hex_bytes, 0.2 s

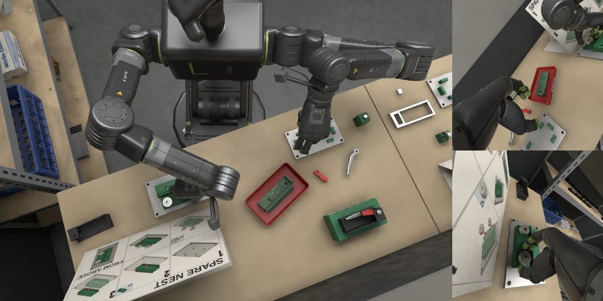R -110 958 91, 0 100 0, -100 0 7, 39, tips 14 21 124, 24 73 126, 7 78 125, -10 40 64, -22 40 56. L 205 817 240, 0 100 0, 9 0 100, 52, tips 15 -13 124, 23 -80 125, 6 -81 125, -10 -41 66, -21 -39 59. Base. Camera 1009, 0 97 23, 100 0 0

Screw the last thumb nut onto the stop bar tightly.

7F58057F37FA7F752A9478008008008008008008018118058008008007FE7FD810800800800800800800767800800800800800800800800800800800800800800800800800800
